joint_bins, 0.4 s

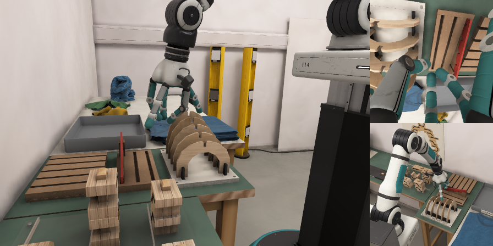R joints 5 35 108 -14 29 61, 601 -75 165, 13 -13 -98, 58 -80 18, 14, tips 0 -15 146, 113 -37 129, 9 12 147, -8 12 147, -112 -36 129. Torso joints 743. Base. Camera 781 525 320, -35 -90 -26, -93 36 2

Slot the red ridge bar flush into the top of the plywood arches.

133 144 102 121 133 69 23 128 128 128 128 128 128 128 128 128 128 128 128 128 128 128 128 128 128 128
